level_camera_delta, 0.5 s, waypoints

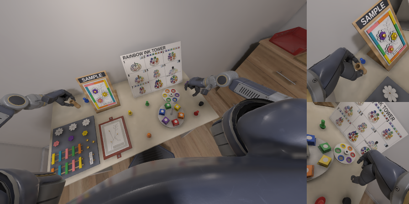R 243 553 396, 0 100 1, -66 -1 75, 30, tips 15 15 124, 15 78 125, 6 43 74, -10 40 66, -21 39 59. L -495 543 312, 20 98 5, 4 4 -100, 10, tips 15 -28 124, 15 -62 126, 7 -44 66, -10 -40 58, -21 -40 53. Base. Head -15 60. Camera 663, 0 87 50, 100 0 0

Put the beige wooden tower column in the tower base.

R519499512500502500500t500500500i500500500m500500499r500500500l500500500 L613451487500500499490t501485496i502514496m500499496r500499498l500499498 B500500500 E500500
